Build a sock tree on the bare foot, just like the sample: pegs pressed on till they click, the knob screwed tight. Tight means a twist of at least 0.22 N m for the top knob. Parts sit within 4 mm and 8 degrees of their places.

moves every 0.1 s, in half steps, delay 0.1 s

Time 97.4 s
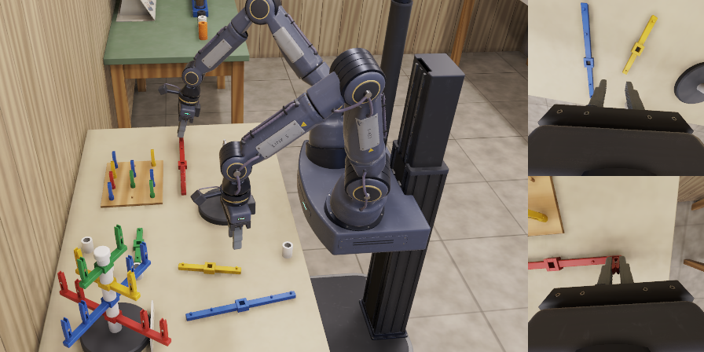C536 R437759663476597497486500599012e505645663 L490733502500600500473500596034e551626509

hold
hold
R504502499500500498521
hold
R504500499
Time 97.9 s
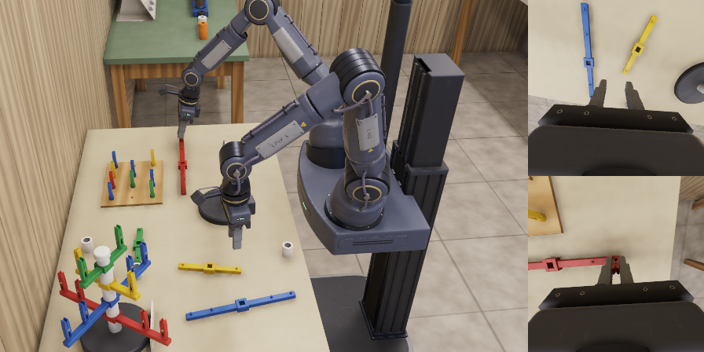C536 R437760663477597497486500599012e504646663 L489733502500600500473500596034e551626509

R504498499
hold
R502492500
R500474500
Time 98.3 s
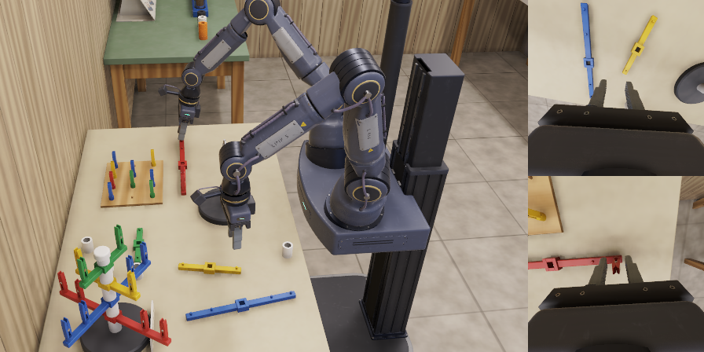C536 R437760663477597497486500599033e504646663 L489733502500600500473500596034e551626509

R500456500
R501434498
R495426487
R469444446499500502500
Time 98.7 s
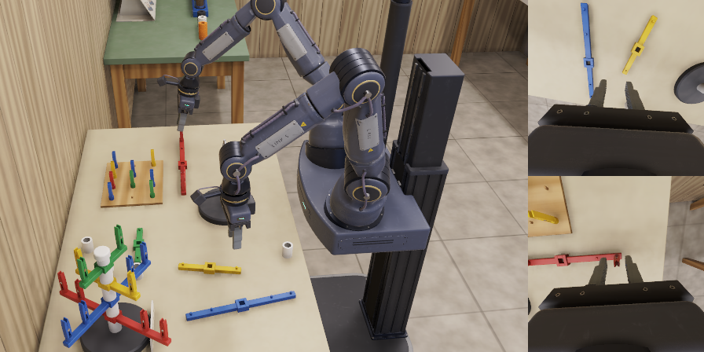C536 R436747662477597497486500599033e511640662 L489733503500600500473500596034e551626509

R441472405499500504500
R427490392499500504500
R426494394499502506500
R429496397499502506500
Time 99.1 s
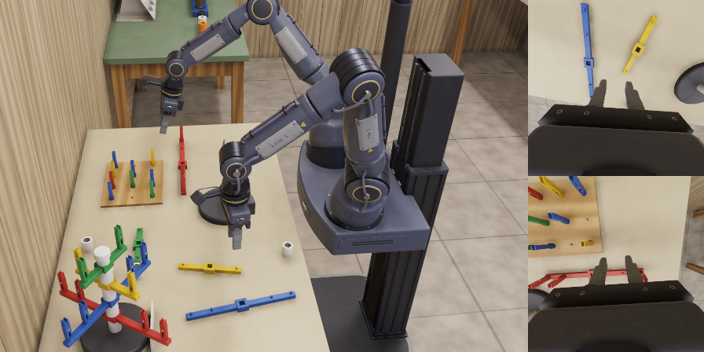C536 R421743640474596496486500599033e502643650 L489733502500600500473500596034e551626509

R430496393499500506500
R428496394500500508500
R426494394498500509500
R428492396497500507500
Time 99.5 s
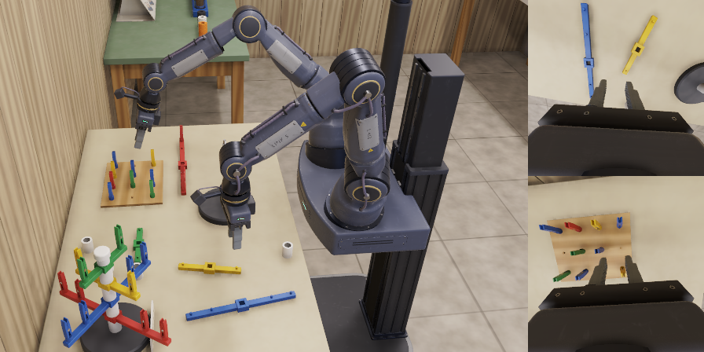C536 R407742619470595496487500599033e495649639 L489733502500600500473500596034e551626509

R431492399499502506500
R444500417
R459512438499500504500
R479522470
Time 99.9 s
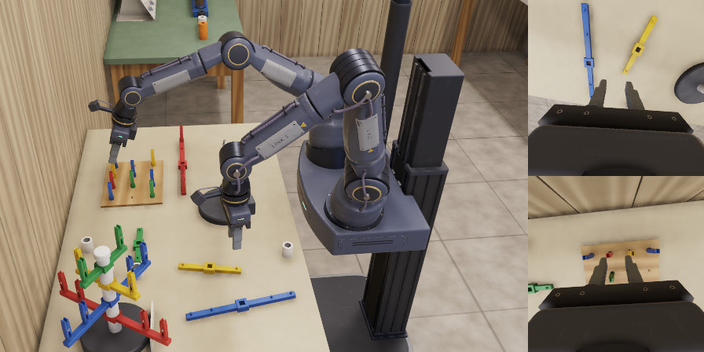C536 R393742599467594496488500599033e486663624 L489733502500600500473500596034e551626509

R493526489
R500516500
hold
R503500503
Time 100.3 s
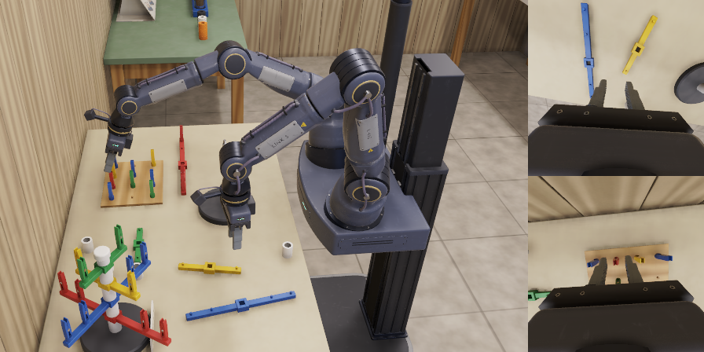C536 R391747596466594495487500599033e483669621 L489733502500600500473500596034e551626509

hold
hold
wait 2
R502528500500498500500
R503556497
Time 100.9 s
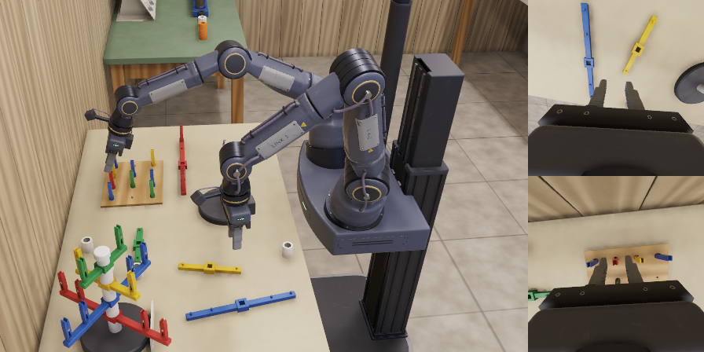C536 R391747596466594495487500599033e483670621 L489733502500600500473500596034e551626509

R503562497
R502546501500500500467
R502528501
R502508501
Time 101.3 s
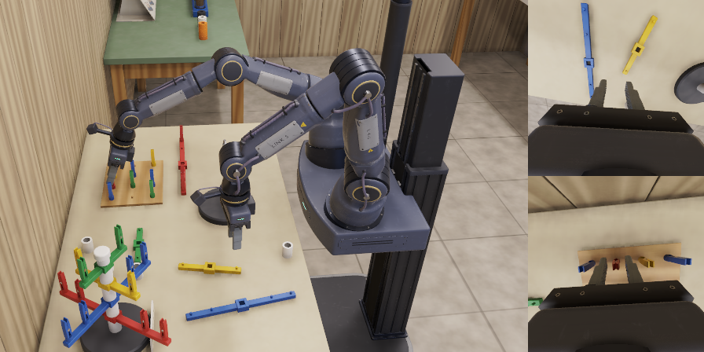C536 R392759596467594495486500599033e481674620 L489733502500600500473500596034e551626509

hold
hold
hold
R502474501
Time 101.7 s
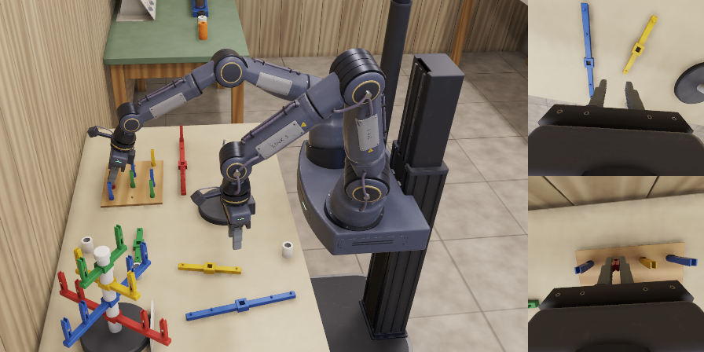C536 R392760596466594495486500599012e481675620 L489733502500600500473500596034e551626509

R505446505
R525426527
R548420555
R562430574
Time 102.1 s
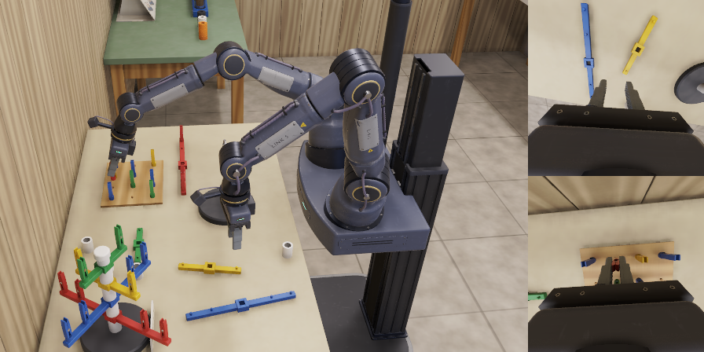C536 R394750598466594495486500599012e484667623 L489733502500600500473500596034e551626509

R571446582
R579468590500500500500
R581486592
R581496594
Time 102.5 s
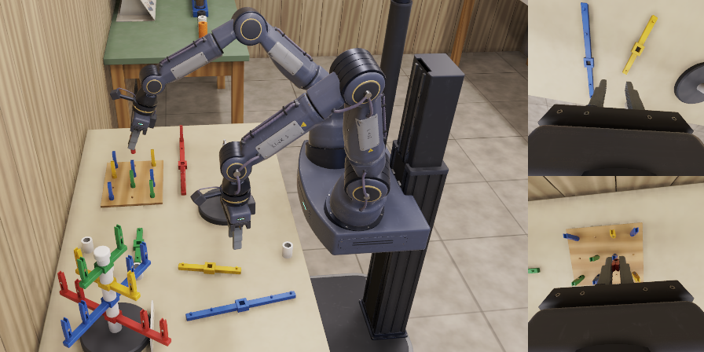C536 R409739616466594495486500599012e496647636 L489733502500600500473500596034e551626509

R580502594
R579510590
R577518591
R565526577
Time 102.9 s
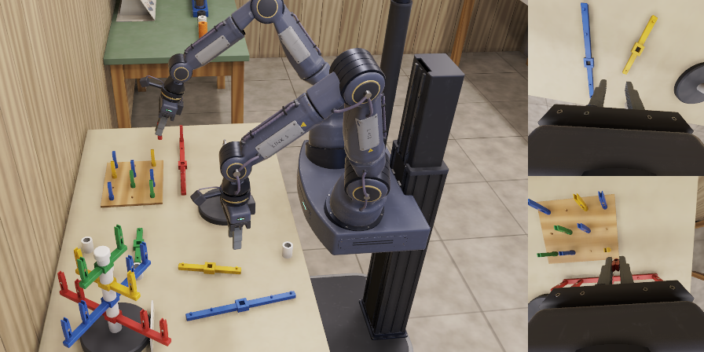C536 R428740639466594495486500599012e511636653 L489733502500600500473500596034e551626509

R553532560
R533540537
R517546519
R506546507
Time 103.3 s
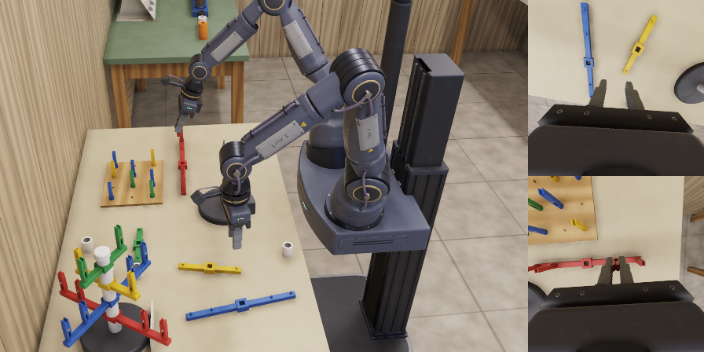C536 R437747650466594495486500599012e513637658 L489733502500600500473500596034e551626509

R502534501
R502518500
R502504500
hold
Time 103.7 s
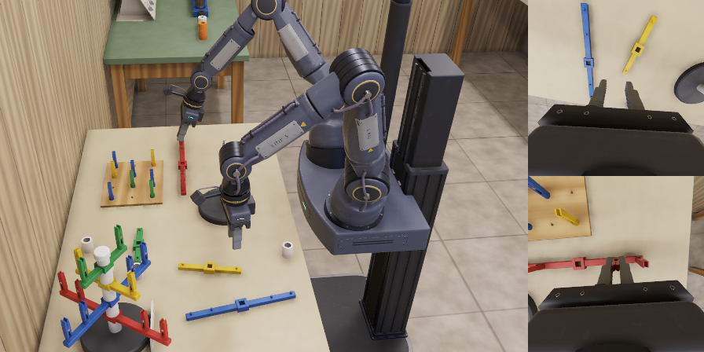C536 R438755651466594495486500599012e509640658 L489733502500600500473500596034e551626509

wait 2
R504506499500498500500
R504514499500494500500
R504518499
R502518501
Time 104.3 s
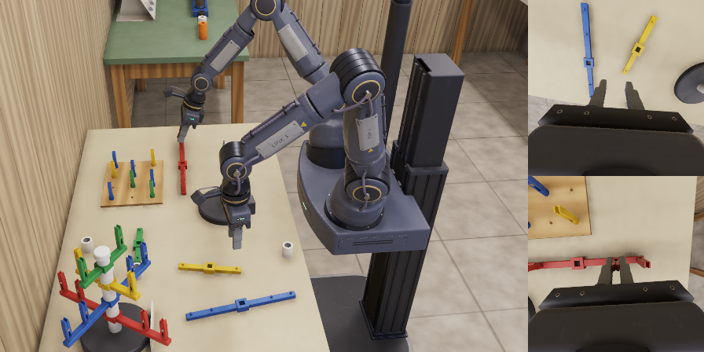C536 R438756651466594494484500599012e508641658 L489733502500600500473500596034e551626509

R502516500
R502516500
hold
hold
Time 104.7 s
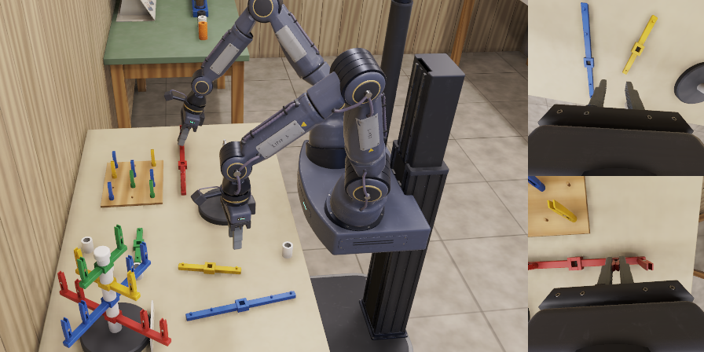C536 R438759651466594494484500599012e506642659 L490733502500600500473500596034e551626509

hold
R502504500500500500521
R502502501
hold
R502500500
R502496500
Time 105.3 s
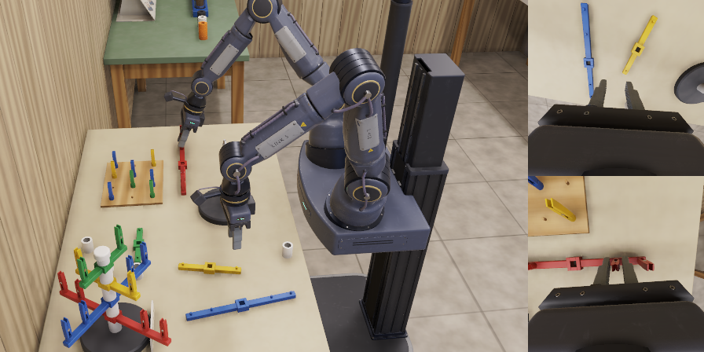C536 R438760651466594494484500599028e506643659 L489733502500600500473500596034e551626509

R504490501
R504474501
R502454500
R501440498500490500500
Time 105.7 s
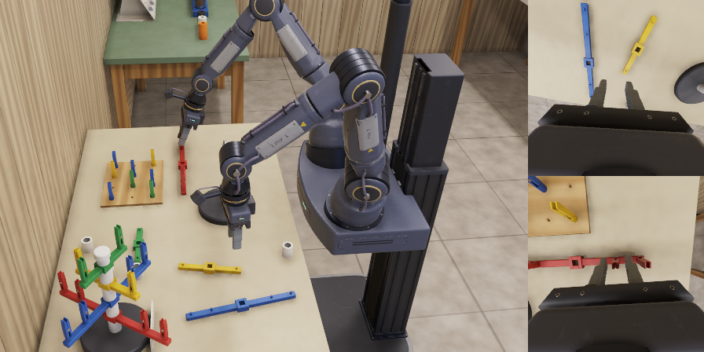C536 R439756651466594494484500599033e508641659 L489733502500600500473500596034e551626509

R501438496500478498500
R500452492500458498500
R503472485501440498500
R507484484501434496500
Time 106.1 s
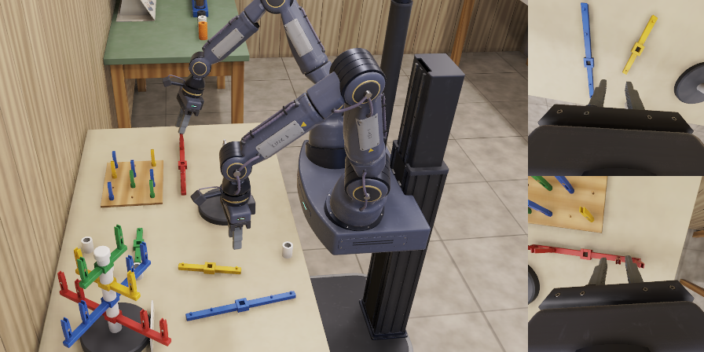C536 R439744649471594485455500589033e515638666 L489733502500600500473500596034e551626509

R506486482501430496504
R506488482501430498500
R506492482504430499500
R508492482504432499500
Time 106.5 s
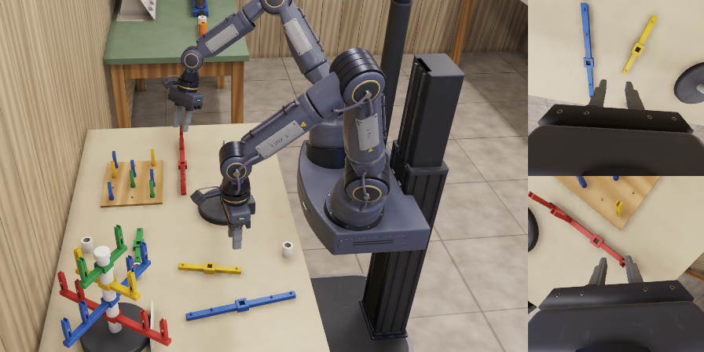C536 R440742645482595475420501560033e514642671 L489733503500600500473500596034e551626509

R508494482503432497504
R508492480504432499497
R507494478504434499500
R507500478504446499500
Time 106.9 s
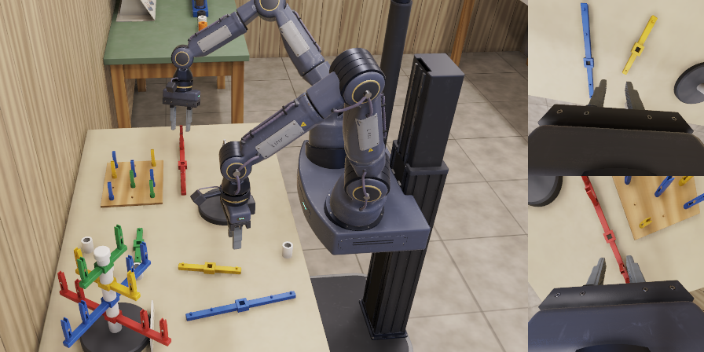C536 R441741641497596473401500511037e510646673 L489733503500600500473500596034e551626509

R505508476502460500507
R502520483500478502500
R501526494
R502518500500500500500
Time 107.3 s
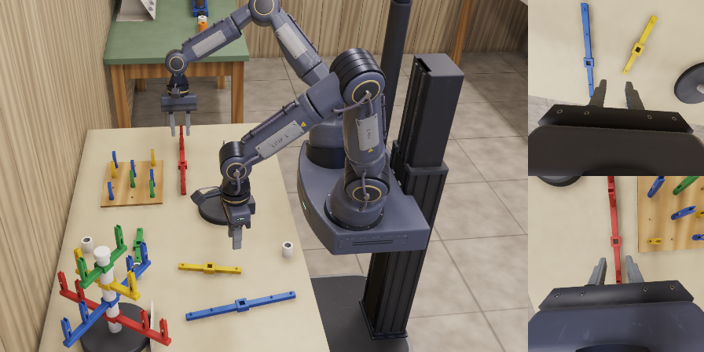C536 R441744637504597474401500486034e506650673 L489733502500600500473500596034e551626509

hold
hold
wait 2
R502530500
R502562500
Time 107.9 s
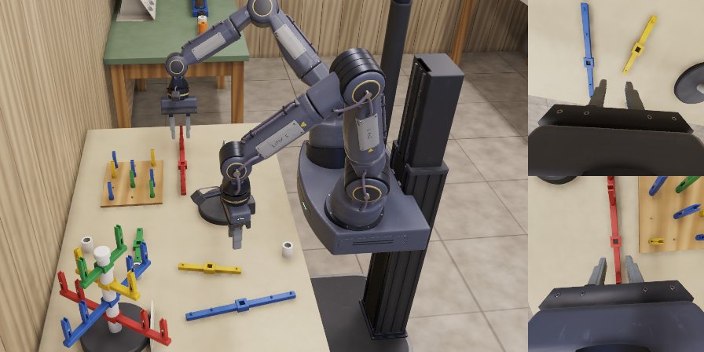C536 R441745637504596474401500486034e505651673 L489733502500600500473500596034e551626509

R504570499
R504564499
R502558500
R500548500500500502466
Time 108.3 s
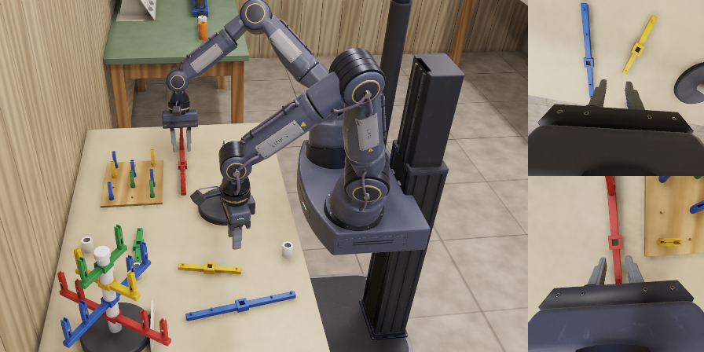C536 R441760637504596474401501486034e500658673 L489733502500600500473500596034e551626509

R500528500
hold
hold
hold
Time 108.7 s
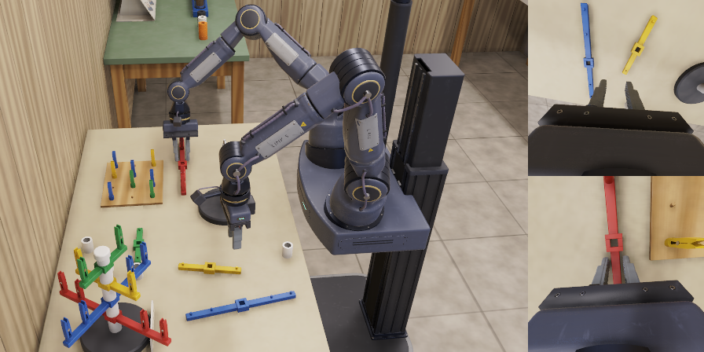C536 R441767637504597474401500486017e497661674 L489733503500600500473500596034e551626509

R502498500
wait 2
R502472500
R507444494500502500500
R527420459
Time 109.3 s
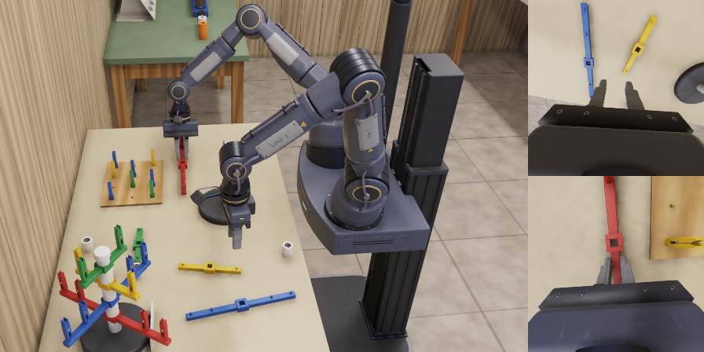C536 R441765637503597474401500486015e498660674 L489733503500600500473500596034e551626509

R549408421500504498500
R554400407500506500500
R550404416500506500500
R549402419500506498500
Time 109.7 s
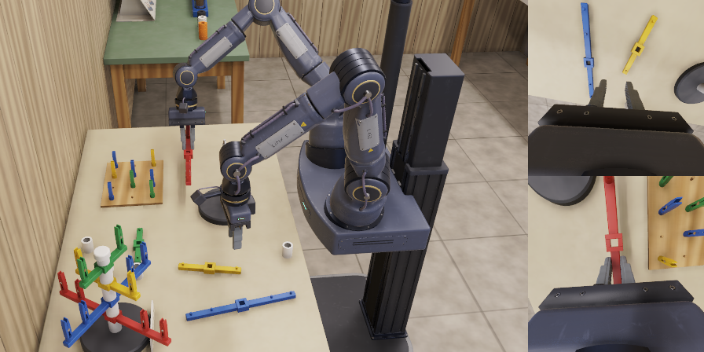C536 R449746623502597474401500490015e507646668 L489733502500600500473500596034e551626509

R548404423500508498500
R548402423500508498500
R550402423500506500500
R549402421498506500500
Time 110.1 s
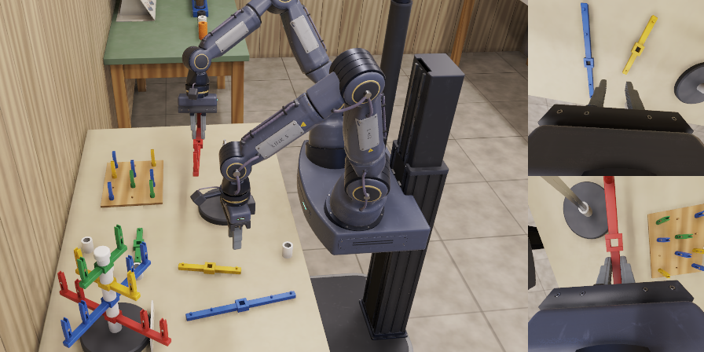C536 R460725606501597475400500496015e518635662 L489733502500600500473500596034e551626509

R550406423498506499500
R545410428500506498500
R541420437500504500500
R530442454
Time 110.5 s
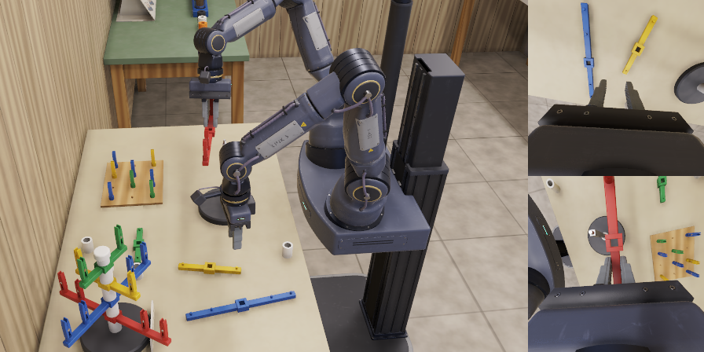C536 R470704589500597474400500500015e526629657 L489733502500600500473500596034e551626509

R516466474
R506484488
R503494495
R502498500500502500500
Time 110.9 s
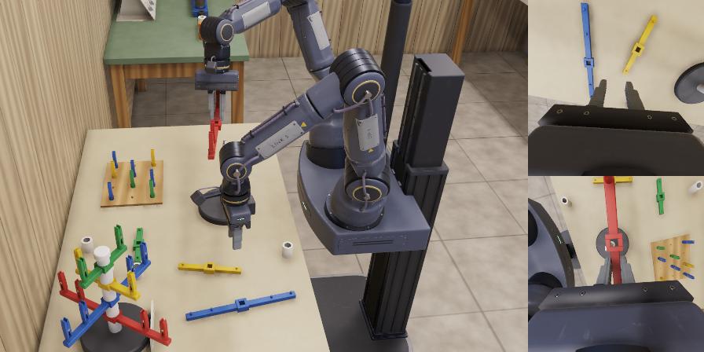C536 R474695582500597474400500501015e527628655 L489733502500600500473500596034e551626509

hold
hold
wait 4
R503500503
hold
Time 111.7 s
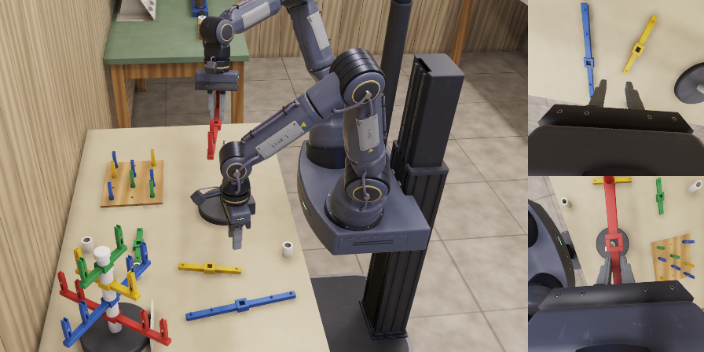C536 R474695582500597474400500502015e527628655 L489733502500600500473500596034e551626509

R502498501
hold
hold
R512514507498500500500
R522532513498498500500
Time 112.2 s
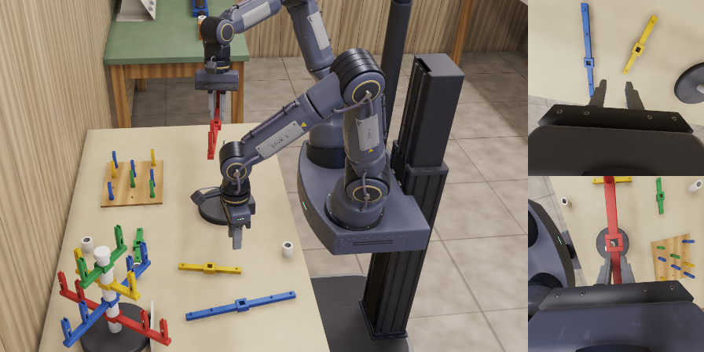C536 R474695582500597474400500502015e527628655 L489733502500600500473500596034e551626509

R524540517498498500500
R524540517
R517538512498500500500
R510530506
